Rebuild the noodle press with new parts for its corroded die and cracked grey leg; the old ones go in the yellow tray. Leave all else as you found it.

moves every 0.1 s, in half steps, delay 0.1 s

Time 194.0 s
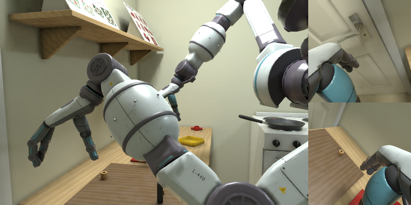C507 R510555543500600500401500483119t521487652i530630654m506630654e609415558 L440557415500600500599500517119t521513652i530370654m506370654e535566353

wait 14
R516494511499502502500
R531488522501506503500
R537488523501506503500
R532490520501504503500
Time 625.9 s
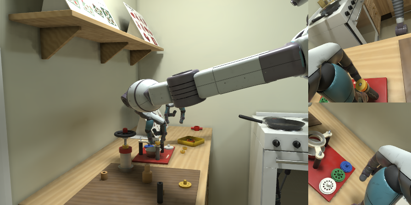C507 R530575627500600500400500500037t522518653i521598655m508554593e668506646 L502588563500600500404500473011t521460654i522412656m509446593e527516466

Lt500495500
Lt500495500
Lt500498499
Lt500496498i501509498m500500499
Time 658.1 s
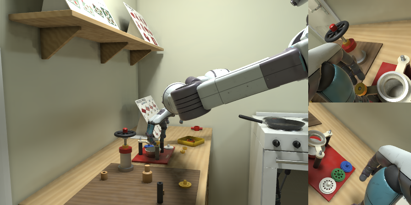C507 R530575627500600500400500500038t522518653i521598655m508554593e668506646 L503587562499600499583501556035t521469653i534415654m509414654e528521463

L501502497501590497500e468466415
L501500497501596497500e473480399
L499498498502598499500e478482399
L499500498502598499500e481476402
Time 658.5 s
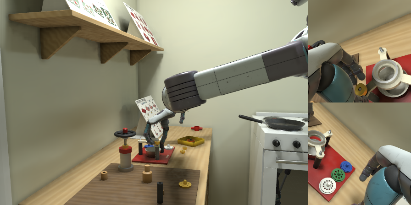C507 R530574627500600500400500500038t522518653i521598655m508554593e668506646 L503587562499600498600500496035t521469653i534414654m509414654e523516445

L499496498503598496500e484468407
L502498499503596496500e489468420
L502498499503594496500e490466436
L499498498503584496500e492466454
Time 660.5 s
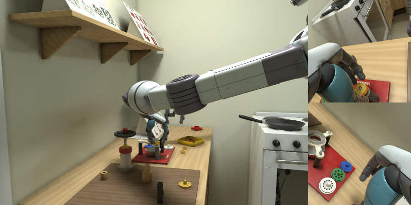C507 R530575627500600500400500500038t522518653i521598655m508554593e668506646 L503587562500600501407501464035t521469653i534414654m509414654e527519459

hold
hold
hold
hold
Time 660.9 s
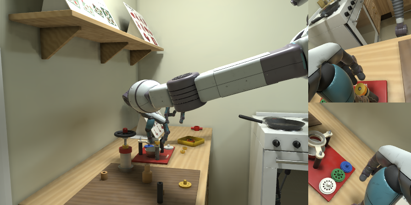C507 R530574627500600500400500500038t522518653i521598655m508554593e668506646 L503587562499600500404499473035t521469653i534414654m509414654e527518463

Lt500499500i500501500m500501500
Lt500496500i500504500m500505500
L500500500
Lt500496500i500505500m500505500
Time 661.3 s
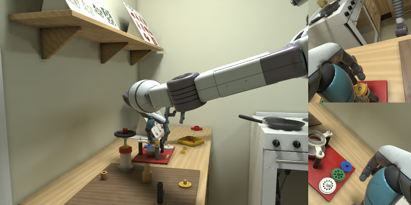C507 R530575627500600500400500500038t522518653i521598655m508554593e668506646 L503587562499600500404499473030t521467653i534417654m509417654e527518463

Lt500496500i500505500m500505500
Li500505500m500505500
Lt500499500i500505500m500505500
Lt500501500i500505500m500499500
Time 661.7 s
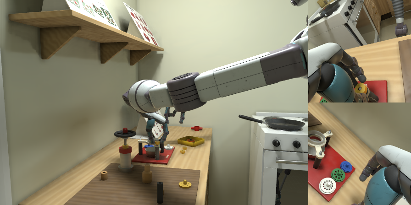C507 R530575627500600500400500500038t522518653i521598655m508554593e668506646 L503587562499600500404499473022t522464653i534422654m509422655e527518463

L500500500500496500500t500499500i499500500m500501500
L500502500500478500500t500493498i499501499m500503498
L499502498500456500500t501489498i499503499m499506498
L498502496500434500500t501490498m499504499e487516417
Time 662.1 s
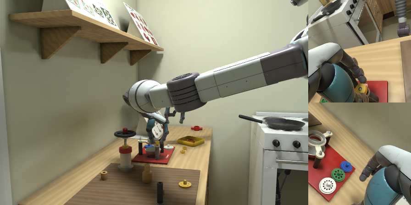C507 R530575627500600500400500500038t522518653i521598655m508554593e668506646 L503587562499600499406499466021t522465653i534424655m509423655e527519461

L499500498502420499500t502490498i499504499m500505499e487514399
L499500498503414501500t502490497i499505498m500505498e488512394
L502502499503412501500t502489497i499506498m500506497e491508399
L500500500503418501500t502488497i499507498m500507497e494498413
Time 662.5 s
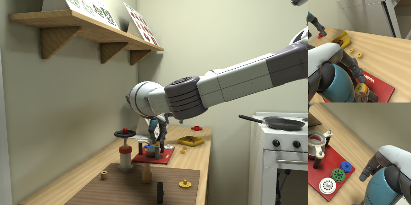C507 R530575627500600500400500500038t522518653i521598655m508554593e668506646 L503587562499600498443498418018t521462653i534424654m509424654e524521438

L500500500504424500500m500506498e496492430
L500500500504430500500e500500444
L500500500503432501500e503506458
L500500500503434501500
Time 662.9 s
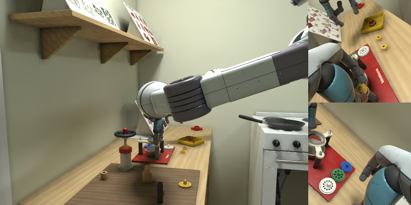C507 R530574627500600500400500500038t522518653i521598655m508554593e668506646 L503587562500600499495499400017t520462653i534425654m509424654e523521427

L500502500501434502500
L500502500501434502500
L500502500501430502500
L501502502499422503500
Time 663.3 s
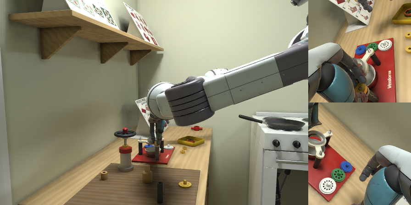C507 R530574627500600500400500500038t522518653i521598655m508554593e668506646 L503587562501600499542499409017t520462653i534425654m509424654e525525424

L501502502499416503500
L501502502499412503500e514534554
L500502500499410503500e514530567
L498502501497412504500t504488497e519530580
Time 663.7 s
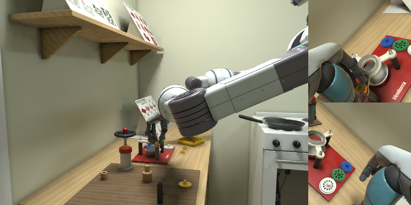C507 R530574627500600500400500500038t522518653i521598655m508554593e668506646 L503587562501600501587499451017t520462653i534425654m509424654e528532434

L498502501496412502500e523530589
L498502501496410502500e527526596
L498502501496410502500e531526601
L499502503496412502500e531518601
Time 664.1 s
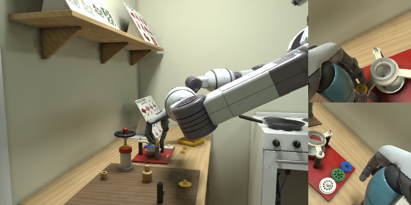C507 R530574627500600500400500500038t522518653i521598655m508554593e668506646 L503587562501600502600499506017t521463653i534425654m509425654e532537447

L499502503496418500500e518488592
L499502503496438500500e491444570
L498502501496460500500e478430545
L497500499496480500500e486454525
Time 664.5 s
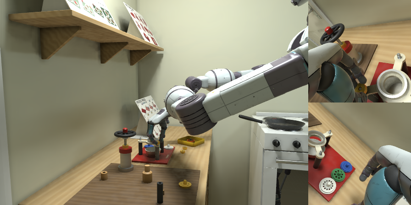C507 R530574627500600500400500500038t522518653i521598655m508554593e668506646 L503587562499600501579500561017t520462653i534426654m509425654e533531465

hold
hold
Le496490502
Lt503490498i499504499m500504499
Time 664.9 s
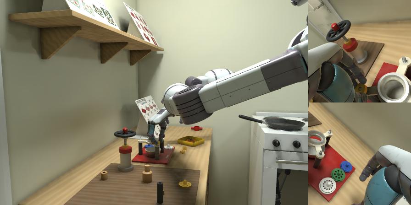C507 R530575627500600500400500500038t522518653i521598655m508554593e668506646 L503587562499600500575501566017t521462653i534425654m509425654e532529467

Lt501497499i500501499m500501499e496488500
Lt500501500i500499500m500499500
hold
Li500499500m500499500
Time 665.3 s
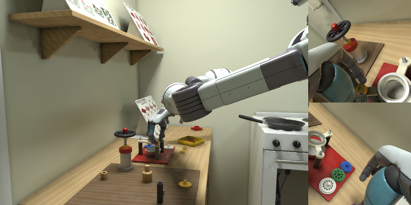C507 R530574627500600500400500500038t522518653i521598655m508554593e668506646 L503587562499600500575501566020t520464653i534425654m509424654e532527467

L500500500t501500500i500499500m500499500
Lt501502500i500497500m500496500
Lt501506500i500492500m500491500
Lt501507500i500492500m500491500
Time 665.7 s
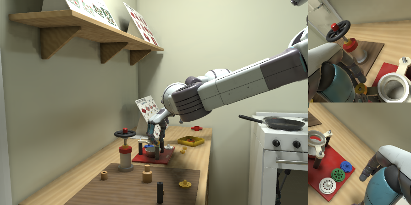C507 R530575627500600500400500500038t522518653i521598655m508554593e668506646 L503587562500600499575501566027t521467653i534421654m509419654e532527467

Lt500504500i500494500m500495500
Lt501500500
Lt500499500
L500500500500504500500t500499500
L500500500500524500500e478466480
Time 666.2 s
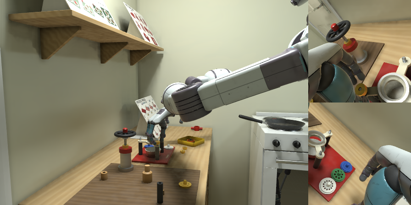C507 R530575627500600500400500500038t522518653i521598655m508554593e668506646 L503587562500600499576501565036t521470653i534415654m509414654e532527467

L500500500500548500500e467450456
L499498498500572500500e464454433
L501500497501588497500e467464414
L501500497501596497500e474478401
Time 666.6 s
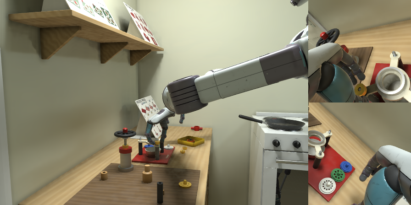C507 R530575627500600500400500500038t522518653i521598655m508554593e668506646 L503587562499600498595501531035t521470653i534415654m509414654e525518455

L499498498501598497500e479482398
L499500498503598496500e481478402
L500498500504598498500e484470407
L502498499504596498500e489466420
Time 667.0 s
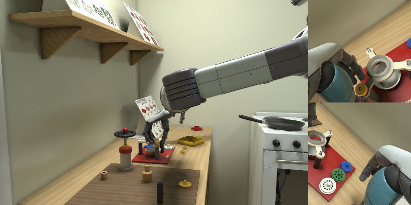C507 R530575627500600500400500500038t522518653i521598655m508554593e668506646 L503587562500600498595500469035t521470653i534415654m509414654e522514440

L502498499503594496500e491464437
L499498498503584496500e492466454
L497498499503572496500e494468474
L498498501503566496500e495470487
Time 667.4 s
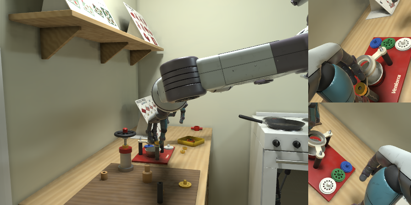C507 R530575627500600500400500500038t522518653i521598655m508554593e668506646 L503587562499600498556499417035t521470653i534415654m509414654e520507428

L498498501503562496500e496478497
L498500501503558496500e499492503
L498498501503556496500
L499498503501556497500
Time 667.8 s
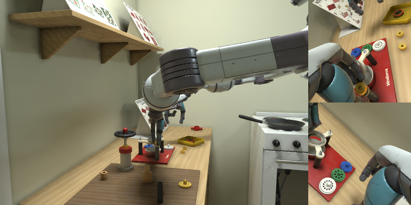C507 R530575627500600500400500500038t522518653i521598655m508554593e668506646 L503587562499600499508499400035t521470653i534415654m509414654e519502428

L501500502501560497500e511560521
L501500502501562497500e519586528
L500504500499568498500e527598544
L499500503500578500500e527572574
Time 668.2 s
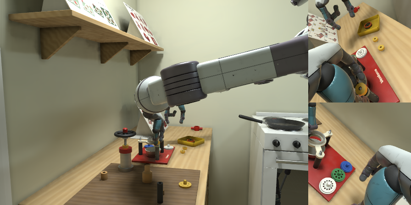C507 R530575627501600500400501500038t522518653i521598655m508554593e668506646 L503587562499600500465499407035t521470653i534415654m509414654e522518434

L501504502497588499500
L501500502497594499500
L502500504497590499500
L502500504497570499500e511470596
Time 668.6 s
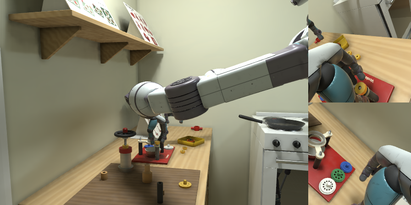C507 R530575627500600500400500500038t522518653i521598655m508554593e668506646 L503587562499600501415500447035t521470653i534415654m509414654e526521455

L501498502497546499500e504468565
L499498498496522500500
hold
hold
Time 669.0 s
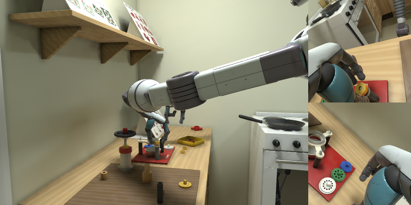C507 R530575627500600500400500500038t522518653i521598655m508554593e668506646 L503587562500600500404500473035t521470653i534415654m509414654e527517463

hold
L500502500500500500500
Lt500498500m500501500
L500500500t500495500i500504500m500505500
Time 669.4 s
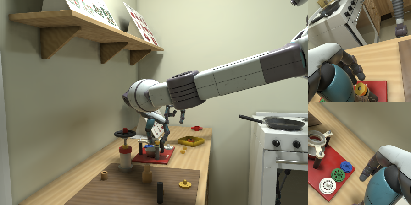C507 R530575627500600500400500500038t522518653i521598655m508554593e668506646 L503587562500600499404500473035t521470653i534415654m509414654e527517463

hold
Lt500496500m500505500
Lt500496500i500504500m500505500
Lt500496500m500505500
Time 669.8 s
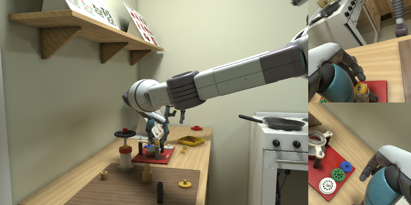C507 R530575627500600500400500500038t522518653i521598655m508554593e668506646 L503587562500600499404500473026t522465653i534418654m509419654e527517463

Lt500501500i500504500m500505500
Li500504500m500499500
L500500500500496500500m500499500
L498500501500478500500t500498500i499500500m500501500
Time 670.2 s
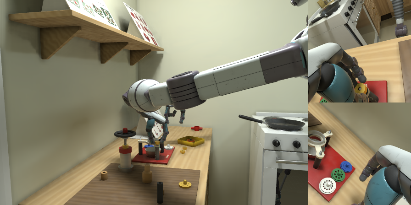C507 R530575627500600500400500500038t522518653i521598655m508554593e668506646 L503587562500600499404500472023t521466653i534423655m509422655e527517463

L498500501500456500500t500493499i499501500m500504499
L499502498501434502500t501489498i499503499m500506498
L500500496503420501500t501488497i499506498m500506498e484512394
L502500495503412501500t502487497i499506498m500506498e487506390
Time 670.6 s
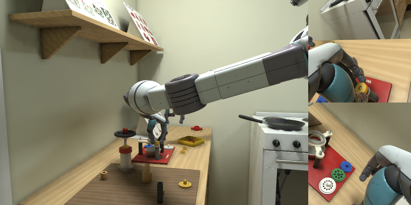C507 R530575627500600500400500500038t522518653i521598655m508554593e668506646 L503587562499600498425498434019t520463653i534423654m509424654e524519448

L501500497503412501500i499506498e491500399
L501500497504418500500t503488497m499507497e492494414
L501500497504426500500
L502500499503430501500
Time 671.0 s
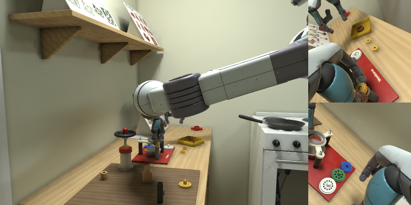C507 R530575627500600500400500500038t522518653i521598655m508554593e668506646 L503587562499600498470498405018t520462653i534423654m509424654e523518434

L500500500503434501500e500498460
L501500502503436501500e502506470
L503500501503436501500
L503500501501434502500
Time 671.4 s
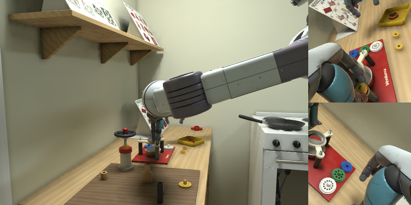C507 R530574627500600500400500500038t522518653i521598655m508554593e668506646 L503587562500600499523499403017t520462653i534423654m508425654e522518425

L501500502501430502500
L501500502501424502500
L501500502499418503500e512534532
L501500502499414503500t504488496i499506498m500504498e512532550
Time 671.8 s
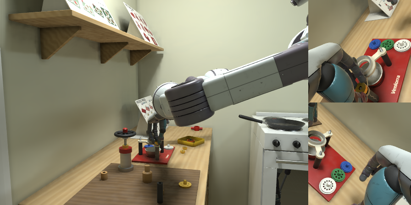C507 R530574627500600500400500500038t522518653i521598655m508554593e668506646 L503587562501600500565499424017t520462653i534423654m508426654e524522425

L501500502499412503500e513532565
L501500502497412504500e517532577
L500500504497412504500e520530588
L500500504496412502500e524528595
